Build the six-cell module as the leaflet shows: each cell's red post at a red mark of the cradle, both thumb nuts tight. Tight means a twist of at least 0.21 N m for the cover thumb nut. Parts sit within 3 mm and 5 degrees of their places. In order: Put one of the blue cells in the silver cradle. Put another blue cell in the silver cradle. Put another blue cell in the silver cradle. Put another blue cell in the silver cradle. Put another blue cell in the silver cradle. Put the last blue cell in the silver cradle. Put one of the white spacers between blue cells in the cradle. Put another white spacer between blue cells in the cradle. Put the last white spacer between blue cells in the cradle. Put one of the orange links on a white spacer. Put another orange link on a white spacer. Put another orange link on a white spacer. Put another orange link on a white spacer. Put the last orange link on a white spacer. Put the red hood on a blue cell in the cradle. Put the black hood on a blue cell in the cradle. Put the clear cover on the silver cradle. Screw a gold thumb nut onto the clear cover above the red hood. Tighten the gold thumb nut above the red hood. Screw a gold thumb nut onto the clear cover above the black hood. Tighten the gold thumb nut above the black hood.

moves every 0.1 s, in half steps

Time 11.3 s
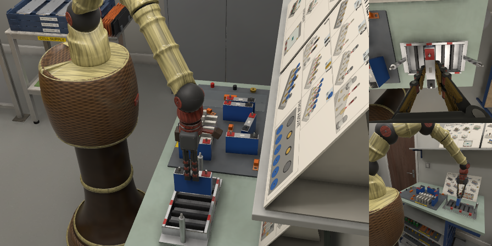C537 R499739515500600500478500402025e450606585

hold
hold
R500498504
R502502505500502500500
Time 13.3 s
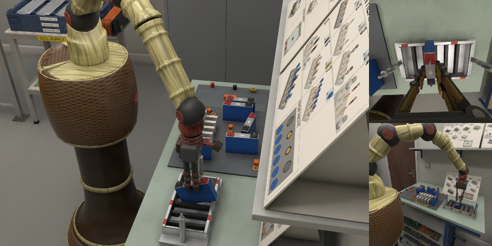C537 R499751516500600500476500403025e453615581

R501458503
R496448505
R493456506
R495472507
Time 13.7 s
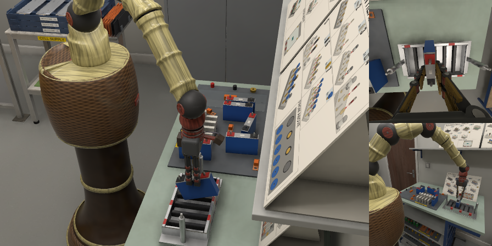C537 R500744516500600500476500403025e452609584

R501486503
hold
hold
hold
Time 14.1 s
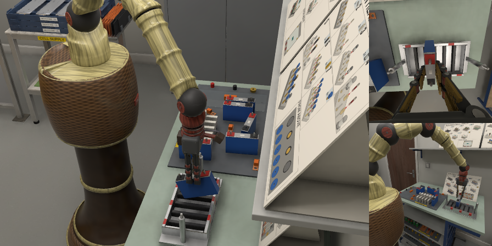C537 R500743515500600500476500403025e452609584

hold
hold
hold
hold
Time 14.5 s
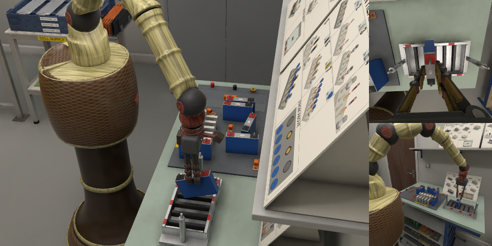C537 R500743516500600500476500403025e452609584

R499494502502500505500
R499494502503500512500
R499494502504500517500
R501494503504500517500
